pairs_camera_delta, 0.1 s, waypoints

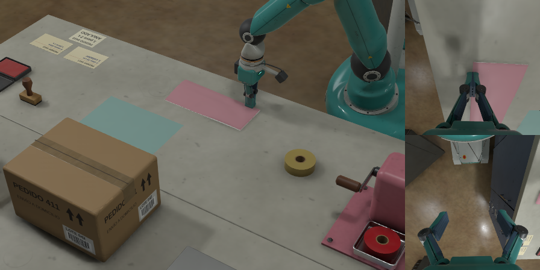R 245 -519 2059, 2 77 64, -55 54 -63, 96. L 137 -94 1930, 2 77 64, -55 54 -64, 0. Camera 1182, -2 -77 -64

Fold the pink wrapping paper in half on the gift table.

R: position x=-1 y=+0 z=+0 | L: position x=+0 y=-4 z=-3 rotation rx=-0.1 ry=-0.3 rz=-0.3 grip=+1
